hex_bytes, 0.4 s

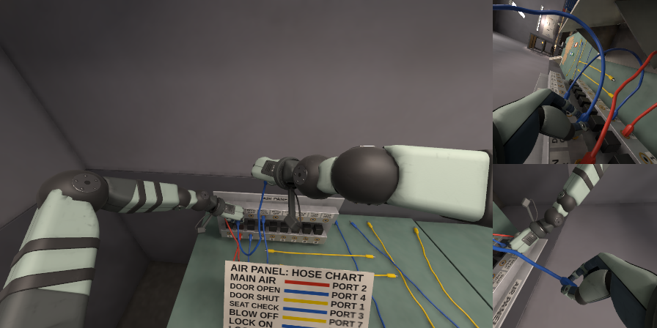R 56 294 345, 20 76 62, -88 -14 46, 3, tips 14 28 104, 13 49 105, 6 38 52, -8 36 47. L -31 567 403, 17 94 29, -98 14 11, 4, tips 14 -27 105, 14 -48 106, 5 -38 53, -8 -36 47. Base. Camera 1598, 0 58 82, 100 0 0

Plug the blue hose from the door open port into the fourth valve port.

800800800800800800FF08008008008008008008008008008008008007F37F7816800800800FFF800800800800800800800800800800800800800800800
